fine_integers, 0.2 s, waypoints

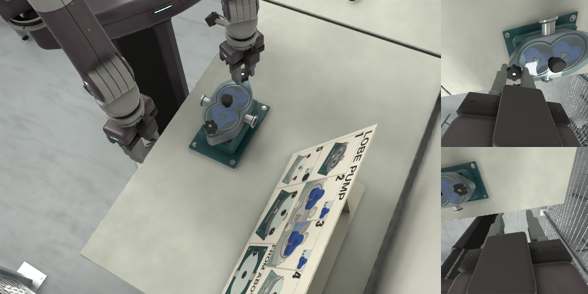R 414 -74 232, 0 0 -100, 65 -76 0, 49. L 267 207 137, 0 0 -100, 26 -96 0, 31. Base. Camera 852 -23 943, -46 11 -88, 38 92 -8
41430,-7394,23205,-29487,-10814,-43,4945,26748,20727,13720,31098,4179,33,3142,0,0,0

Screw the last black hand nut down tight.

41439,-7383,23205,-29493,-10816,-37,4945,26743,20759,13749,31144,3871,19,2667,9,12,-5
